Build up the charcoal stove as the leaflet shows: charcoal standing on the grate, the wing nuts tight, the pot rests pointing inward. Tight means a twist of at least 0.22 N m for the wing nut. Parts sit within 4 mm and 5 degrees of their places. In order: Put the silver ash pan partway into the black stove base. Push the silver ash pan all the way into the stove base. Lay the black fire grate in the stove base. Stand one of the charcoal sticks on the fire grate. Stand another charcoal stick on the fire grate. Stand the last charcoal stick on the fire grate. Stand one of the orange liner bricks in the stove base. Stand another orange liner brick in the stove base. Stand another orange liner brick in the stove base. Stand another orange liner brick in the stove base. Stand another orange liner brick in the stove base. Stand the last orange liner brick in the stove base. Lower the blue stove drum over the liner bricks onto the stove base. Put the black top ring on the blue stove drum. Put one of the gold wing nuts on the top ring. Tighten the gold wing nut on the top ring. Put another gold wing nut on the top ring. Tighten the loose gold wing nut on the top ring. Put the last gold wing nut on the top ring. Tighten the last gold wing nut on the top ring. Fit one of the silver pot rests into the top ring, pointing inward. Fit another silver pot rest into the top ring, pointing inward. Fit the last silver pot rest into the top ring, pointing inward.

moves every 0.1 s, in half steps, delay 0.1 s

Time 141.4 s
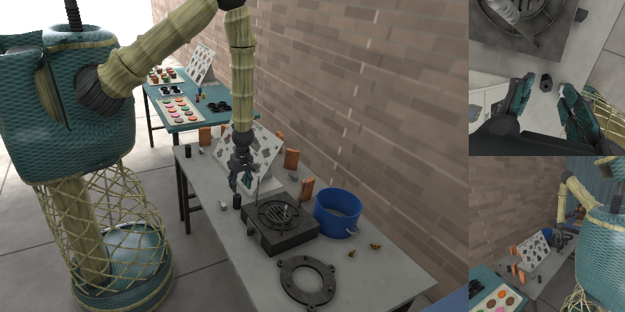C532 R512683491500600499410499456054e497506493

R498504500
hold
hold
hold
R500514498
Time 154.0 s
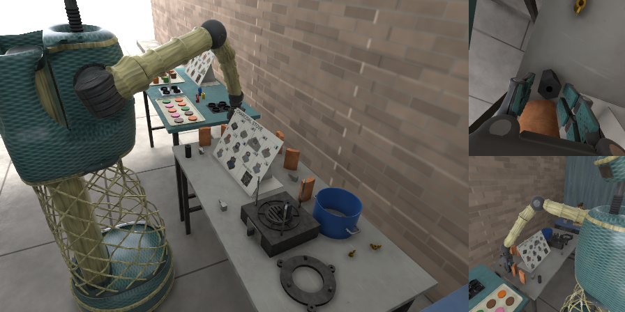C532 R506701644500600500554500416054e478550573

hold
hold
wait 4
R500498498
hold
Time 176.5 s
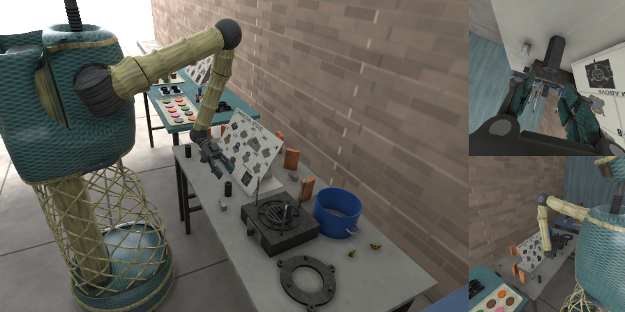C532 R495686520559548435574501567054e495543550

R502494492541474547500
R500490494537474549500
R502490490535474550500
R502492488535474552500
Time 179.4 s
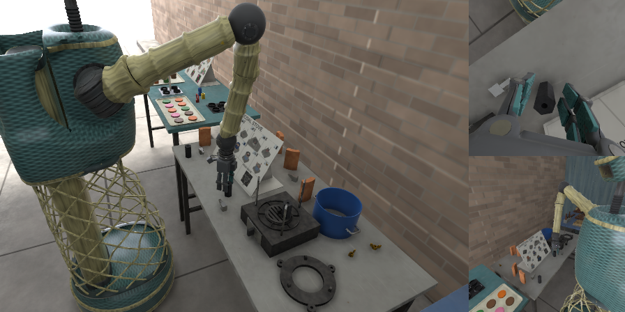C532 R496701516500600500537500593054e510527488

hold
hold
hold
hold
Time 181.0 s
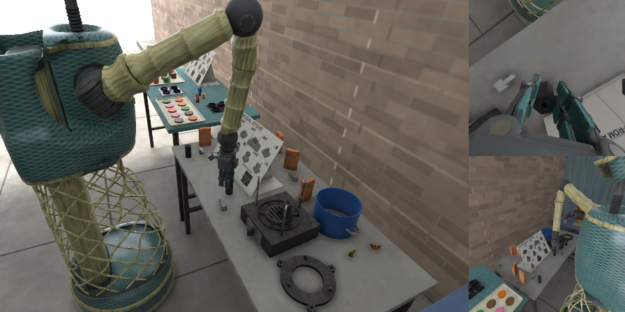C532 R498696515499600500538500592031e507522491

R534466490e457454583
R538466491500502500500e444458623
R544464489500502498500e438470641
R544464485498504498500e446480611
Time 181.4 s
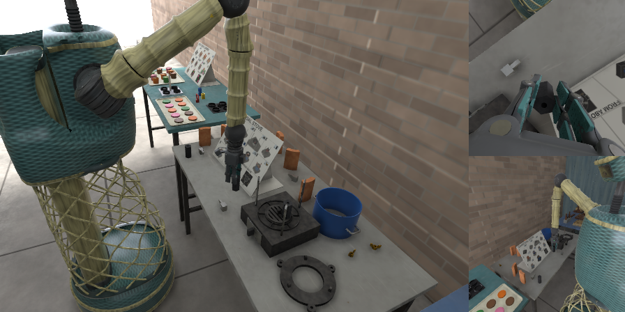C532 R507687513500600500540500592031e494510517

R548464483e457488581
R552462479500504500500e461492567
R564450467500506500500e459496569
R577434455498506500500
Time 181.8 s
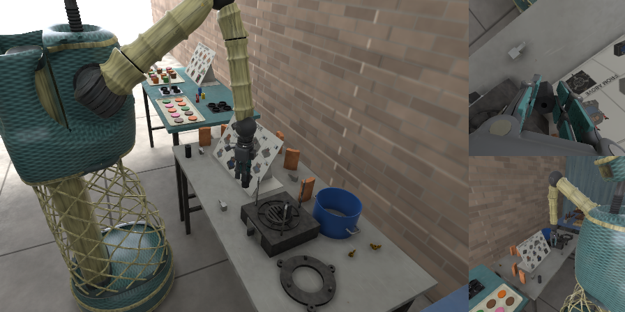C532 R517680509500600500543500590031e487508529

R581426447498506500500
R577428437498506500500
R569432427500508500500
R565434423500508500500e508488472
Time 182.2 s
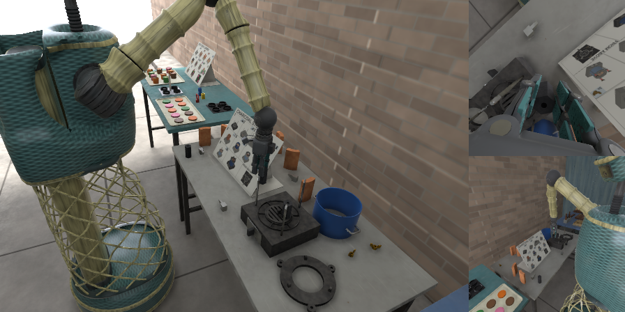C532 R534664496499600500547500588031e481507538

R559456421498506498500
R553484421498506498500
R539518435
R525538454500504500500
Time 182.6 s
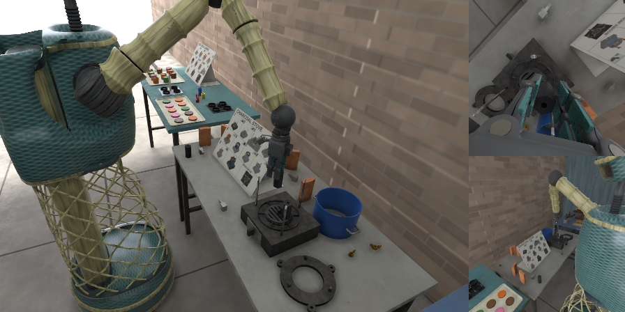C532 R547657479500600500551500586031e486507531

R508536474
R500522490
R498510500
R498506502
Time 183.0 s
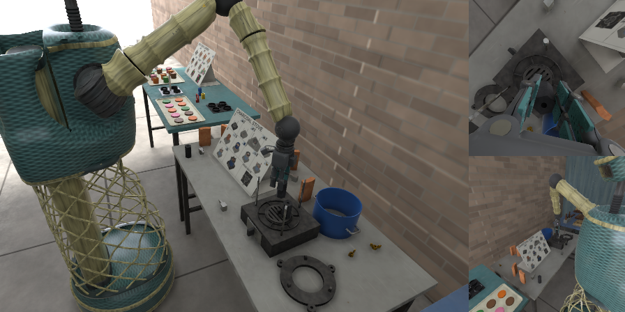C532 R549664474500600500553500585031e493513525

hold
hold
R500498502
hold
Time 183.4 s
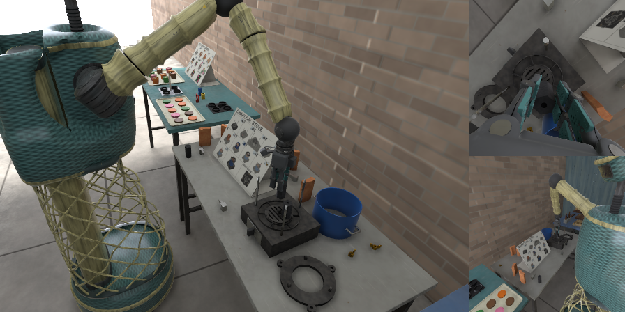C532 R549664474500600500553500585031e493513525

hold
hold
R498516502e508506490
R498534502e516518486
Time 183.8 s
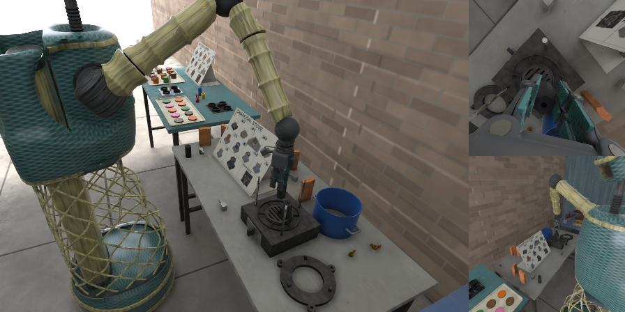C532 R549665474500600500552500585031e493513525

R500548502e524528486
R500552502e526530484
R500544502e522526486
R500530500e516520488
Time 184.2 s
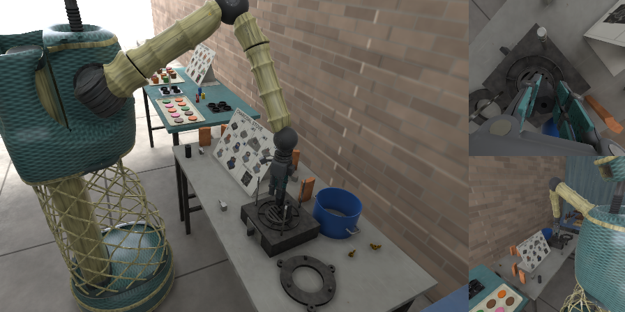C532 R549675475499600500552501585031e498518522

R498520500e510512492
R498514502e506508496
R498510502e504506496
R498508500e504506496
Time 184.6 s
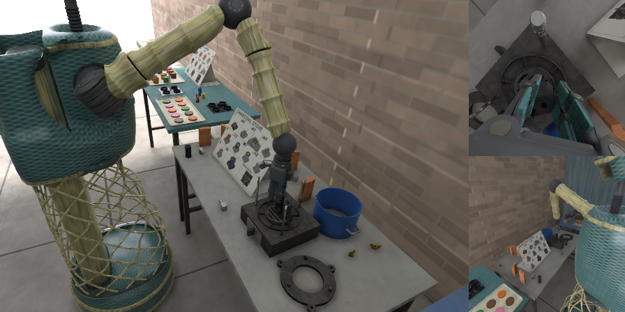C532 R549680475500600500552500585031e500522521

Re504504496
R500502500
hold
hold
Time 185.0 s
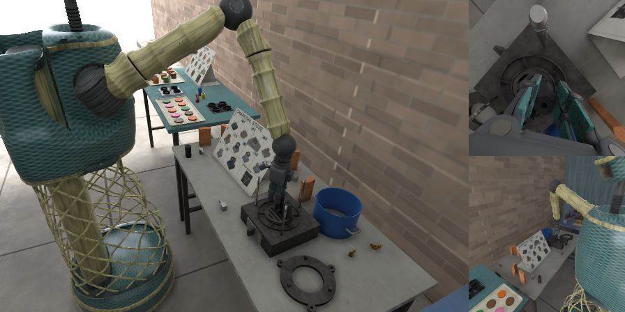C532 R549681475500600500552500585031e501522520

hold
R500502500500500500514
R500502502500500500511
hold
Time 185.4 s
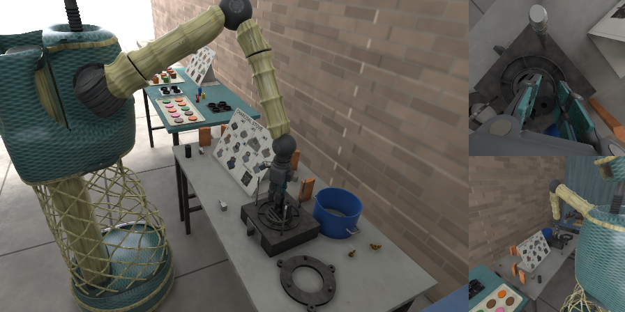C532 R549681475500600500552500585038e501523520

hold
hold
R498498500
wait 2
Re500498494
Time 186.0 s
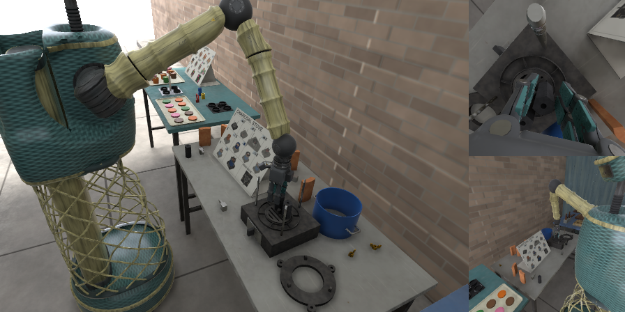C532 R549681475500600500552500585042e501523520

Re502486468
Re505476444
Re505474434
Re503478436
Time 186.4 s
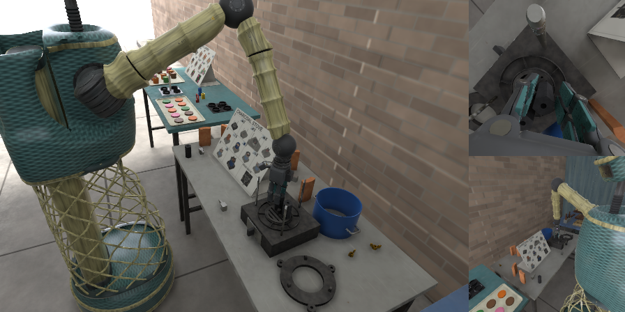C532 R549681475500600500552500585042e502519510

Re501478440
Re503484444
Re503486446
Re501490450
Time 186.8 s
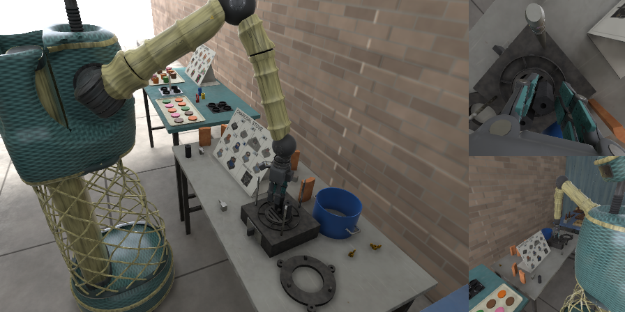C532 R549681475500600500552500585042e502515501

R500498498e499492454
Re500496472
hold
hold
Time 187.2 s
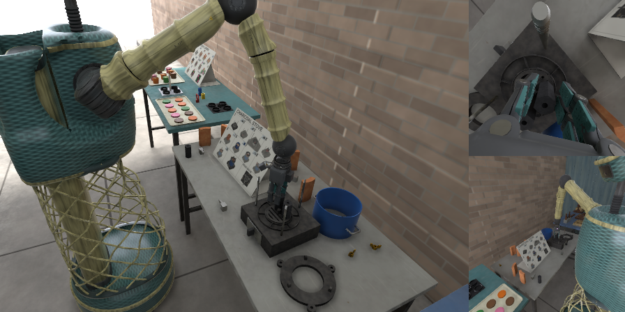C532 R549681474500600500552500585042e502514492

hold
hold
R498480500e490488514
R498458502e480476534
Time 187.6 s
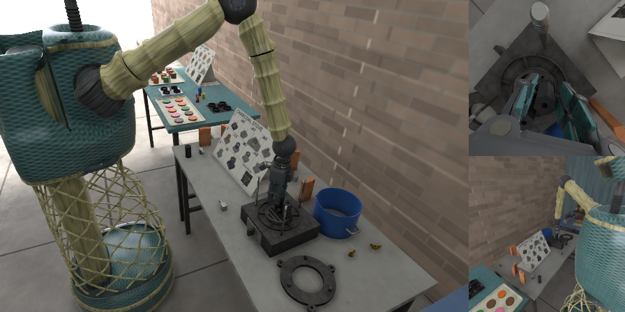C532 R549680474500600500552500585042e501513493

R500434504e467464556
R500416502e457460575
R498406500e449458583
R498404502e447456565
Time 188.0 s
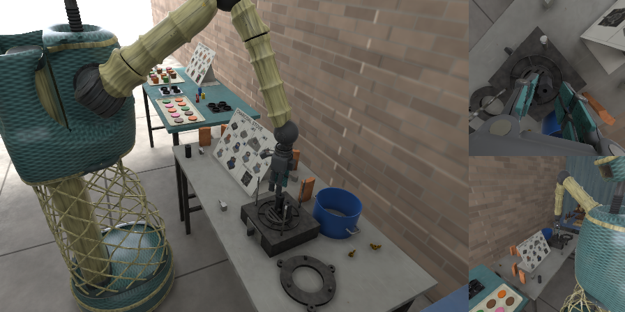C532 R548663475500600500553500585042e492504507

R498404502e445452543
R500404500e446452529
R500410500e450458523
R500418500500500502512e456464521
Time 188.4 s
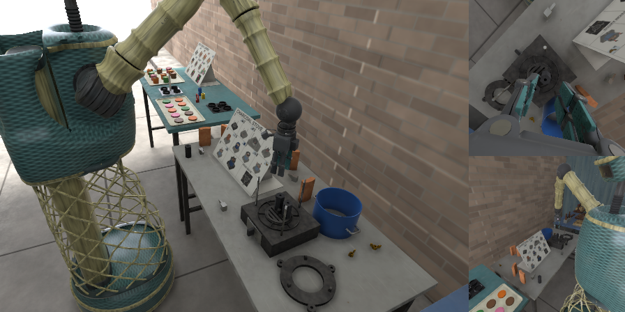C532 R548644475500600500552500585042e483496513

R500436500
R502452498e476488524
R500474498e488498522
Re498500510
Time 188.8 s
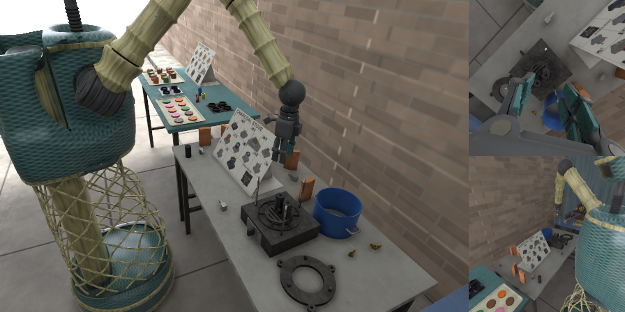C532 R549631475500600500552500585054e475490517

hold
hold
hold
hold
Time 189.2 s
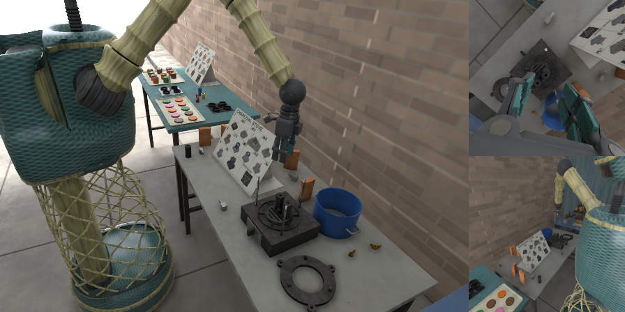C532 R548631475499600500552500585054e475490519

R500500502
R502500506
R504502514502498498500
R504506530504498494500
R505510546506496492500e492498506
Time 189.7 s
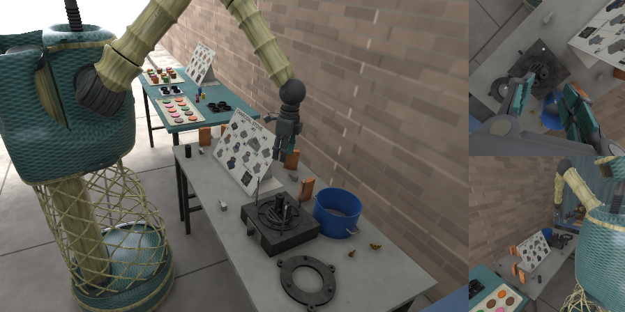C532 R549632477500600501552499586054e475490519

R509512560508496492500e492500510
R511512574510496490500e492498510
R509514586512494488500e490494508
R507514600514494486500e488492510
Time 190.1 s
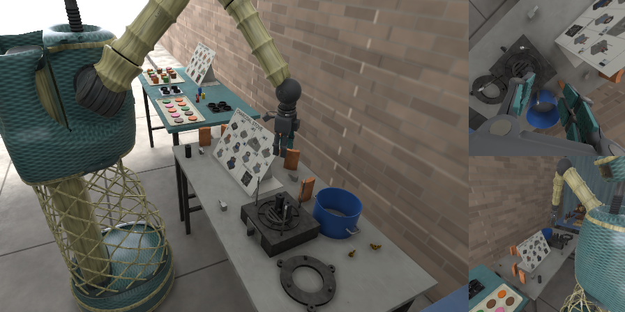C532 R551635491507599508549490587054e473489521

R504514610514496484500e486492510
R500514620514496484500e484492512
R492512626514496484500e482492512
R484510630514496484500e480490512
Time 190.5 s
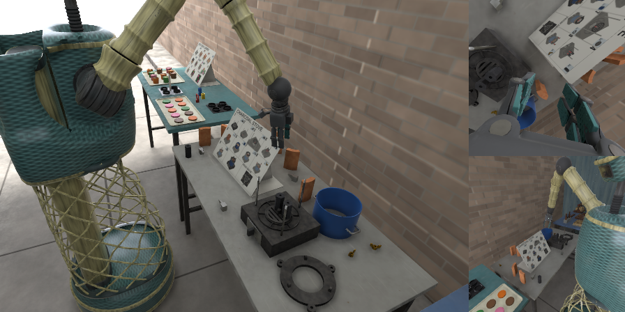C532 R552638519519596519543475587054e469488526

R476510634514498486500e480490512
R466510632512500488500e480490514
R456508629510500488500e478490514
R444508623508500490500e476488512
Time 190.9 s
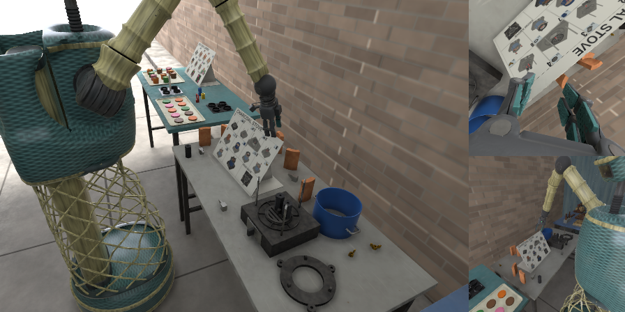C532 R546641544527593526540465585054e465487529

R432508615506502494500e476490512
R422508609e476490514
R411510601500502500500e476490516
R401512589498502502500e474492518
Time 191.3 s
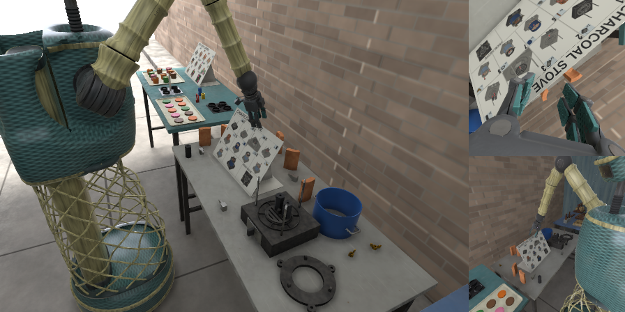C532 R531643569531591528539461583054e459485534

R391514578496502506500e474494518
R385514566492502508500e476494514
R381514556490500510500e480494510
R377514546490498512500e482494508
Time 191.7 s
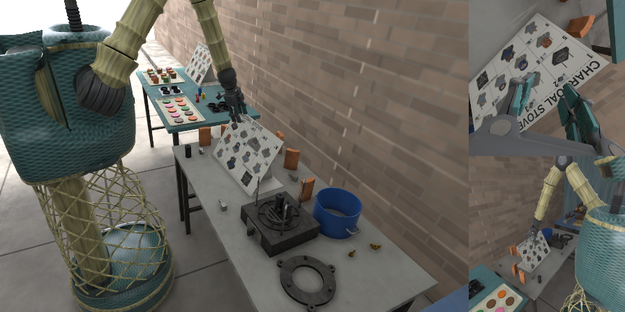C532 R507646585528593523543467584054e452483539

R377512536490498514500e486494506
R378510526488498516500e488496504
R382508518486496516500e490496502
R386506512486496518500e492498500
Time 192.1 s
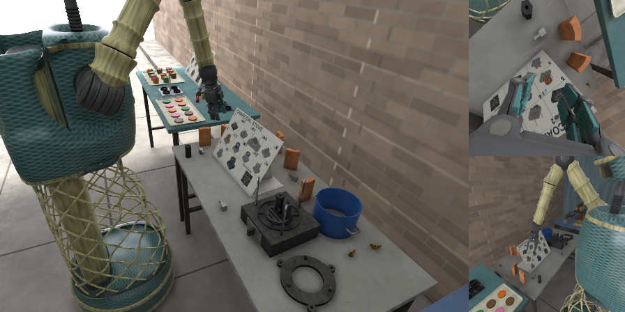C532 R476649593517598513544481588054e444482543

R396504507488496516500e494496500
R406502503490496516500e494498502
R418500499490496514500e496498502
R430500497492496512500e500500500
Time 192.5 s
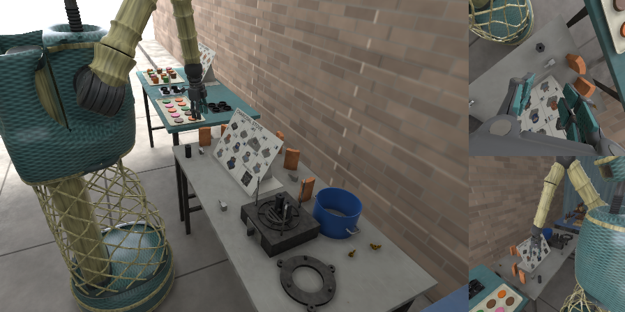C532 R457649594508600505543492590054e441481545

R444500495494496510500e502500498
R458500497494498508500e502502498
R474498500496498506500e504502498
R488498500
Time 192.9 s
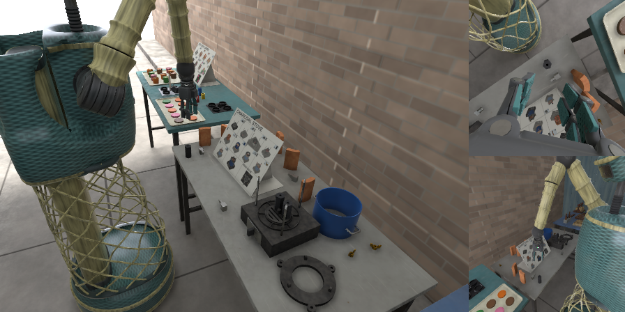C532 R445649593501600500541500591054e439481546

hold
hold
R500500500
hold
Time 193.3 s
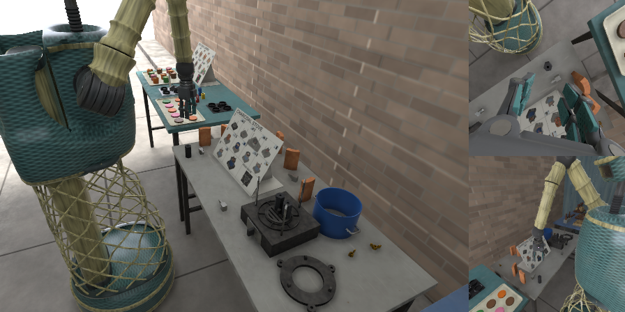C532 R445649593501600500541500591054e439481545

hold
Re526504488
Re544508481
Re548510479
Re548512477
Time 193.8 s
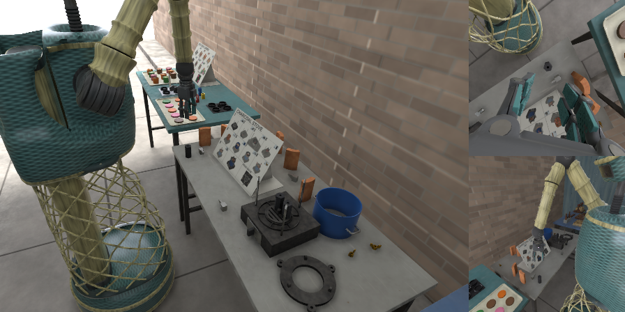C532 R445649593501600500541500591054e444482543

R498500500e550516475
Re552518475
Re556520473
Re562524471
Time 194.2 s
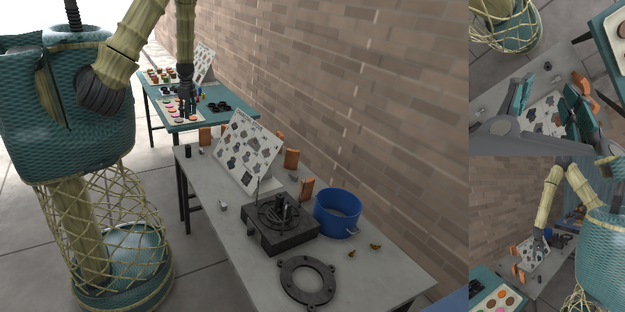C532 R445649593501600500541500591054e455485538

Re564530469
Re568534467
Re572540465
R500502500e570546467
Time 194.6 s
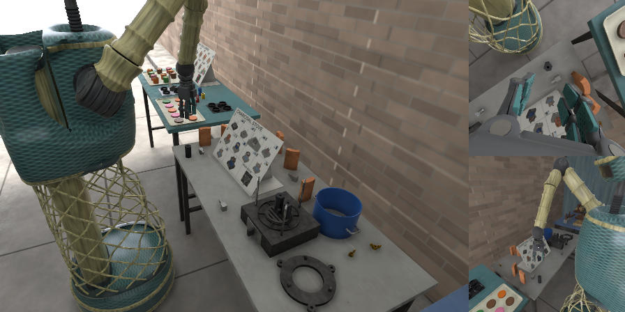C532 R445649593501600500541500591054e469491531

R500518500e544538491
R500538500
R498562502
R500580502
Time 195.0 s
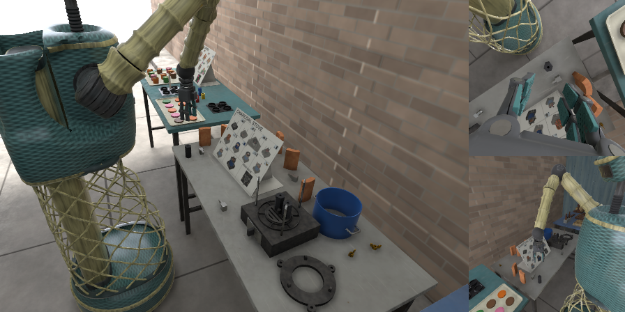C532 R445653593501600500541500591054e479499530

R500592500e493546576
R500594498e505560568
R498580498e507556556
R498564500e497542550
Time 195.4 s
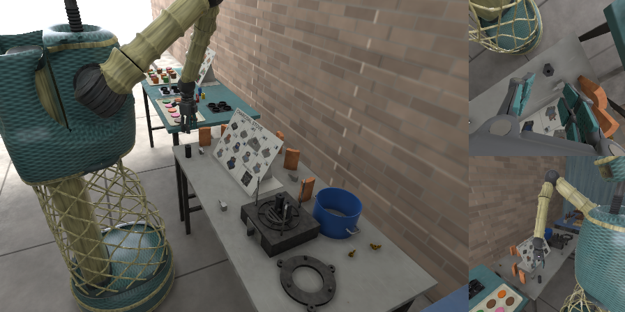C532 R445675593500600499541500591054e479513548

R498542500e491526538
R498528500e494516524
R500514500e496508512
Re496504506
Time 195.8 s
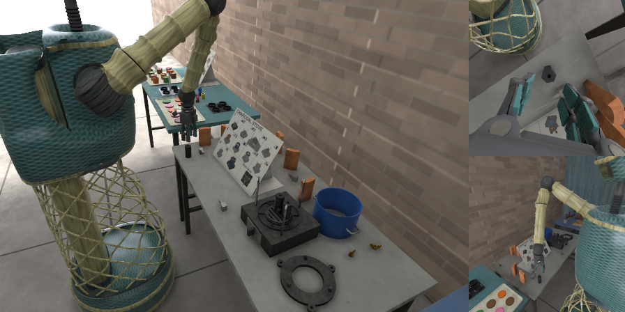C532 R445684593501600500541500591054e478517554

R500500500
hold
hold
hold
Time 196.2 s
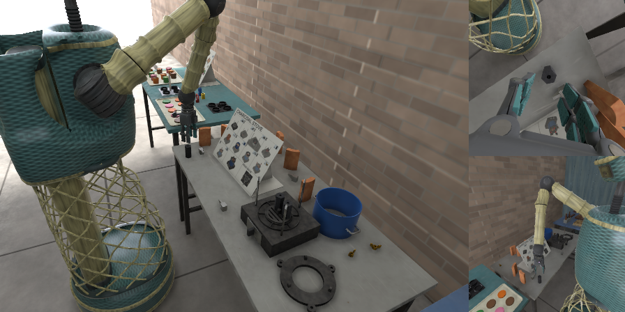C532 R445684593501600500541500591054e477517554

R502514500
R502530500500502502500
R500546500
R500554500500502500500
